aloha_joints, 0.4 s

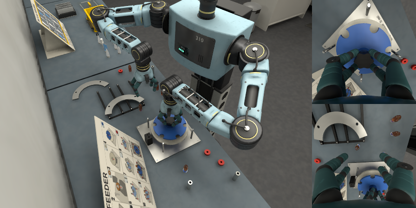R joints 84 53 -95 144 -101 88 112, 281 -134 1002, 0 0 -100, -94 34 -1, 69, tips 18 -43 131, 19 43 131, -19 43 131, -19 -43 131. L joints 67 34 -88 128 69 -93 36, 306 62 959, -1 0 -100, -54 84 0, 20, tips 19 17 131, 19 -19 131, -19 -19 131, -19 19 131. Torso joints 779. Base. Camera 749 446 1753, -45 -48 -76, -72 70 -2
[1.175, 0.599, -1.533, 2.239, 1.204, -1.626, 0.627, 0.18, 0.019, 0.017, 0.131, 0.019, -0.019, 0.131, -0.019, -0.019, 0.131, -0.019, 0.019, 0.131, 1.458, 0.918, -1.657, 2.510, -1.760, 1.528, 1.947, 0.62, 0.018, -0.043, 0.131, 0.019, 0.043, 0.131, -0.019, 0.043, 0.131, -0.019, -0.043, 0.131, 0.779, 0.000, 0.000, 0.000]

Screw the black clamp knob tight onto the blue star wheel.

[1.235, 0.593, -1.583, 2.236, 1.232, -1.590, 0.002, 0.05, 0.018, 0.012, 0.130, 0.019, -0.011, 0.129, -0.019, -0.012, 0.129, -0.019, 0.011, 0.129, 1.458, 0.919, -1.657, 2.511, -1.761, 1.527, 1.946, 0.62, 0.018, -0.043, 0.131, 0.019, 0.043, 0.131, -0.019, 0.044, 0.131, -0.019, -0.044, 0.131, 0.779, 0.000, 0.000, 0.000]
